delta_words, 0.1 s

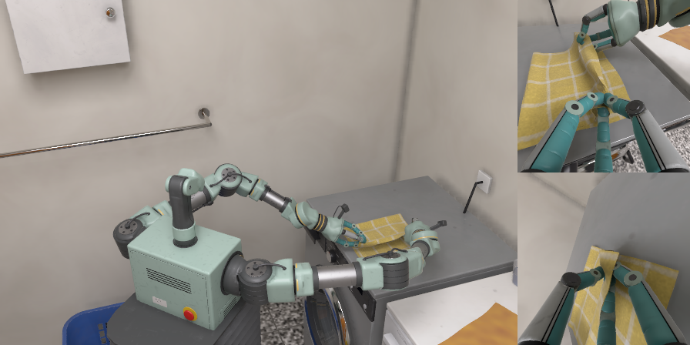R 523 1162 1567, 10 43 90, -4 90 -43, 0, tips 0 -4 146, 10 0 149, 5 8 145. L 329 1157 1506, 89 45 -1, 23 -48 -84, 0, tips 0 6 148, 5 -2 148, -8 -5 149. Camera 2064, -1 50 86, 100 2 0

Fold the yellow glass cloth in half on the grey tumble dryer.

R right 5 down 22 near 18 tipaway 0 open 43t500525483i462484468m524476472 L right 5 down 19 near 16 tipaway 0 open 43t500472480i465519468m536522467
